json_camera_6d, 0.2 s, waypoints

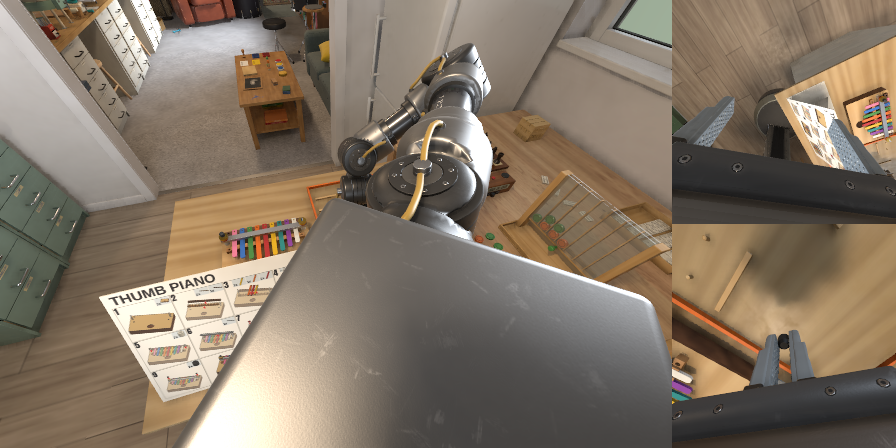R 49 48 762, 0 62 79, 92 30 -24, 13. L -568 89 209, 0 62 79, 41 -72 56, 110. Head -66 52. Camera 1499, 0 -62 -79
{"right": {"position": [0.049, 0.048, 0.762], "rotation": [0.387, -0.724, 0.571, 0.922, 0.303, -0.240], "gripper": 0.013}, "left": {"position": [-0.568, 0.089, 0.209], "rotation": [-0.914, -0.320, 0.250, 0.406, -0.719, 0.564], "gripper": 0.110}, "head": [-1.153, 0.906]}

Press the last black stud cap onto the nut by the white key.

{"right": {"position": [0.014, 0.027, 0.762], "rotation": [0.246, -0.761, 0.600, 0.969, 0.193, -0.153], "gripper": 0.000}, "left": {"position": [-0.570, 0.089, 0.210], "rotation": [-0.914, -0.319, 0.251, 0.406, -0.719, 0.564], "gripper": 0.110}, "head": [-1.151, 0.906]}
